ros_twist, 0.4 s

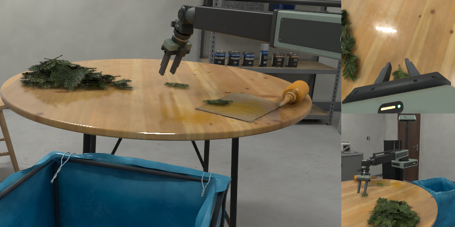R 416 -943 802, 23 -39 -89, -86 -52 0, 46. Camera 617 606 1104, -14 -95 -30, -99 13 5

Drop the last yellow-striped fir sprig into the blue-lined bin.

twist: {linear: {x: -0.001, y: 0.001, z: -0.041}, angular: {x: -0.01, y: -0.01, z: 0.00}}
gripper: {position: 0.046}
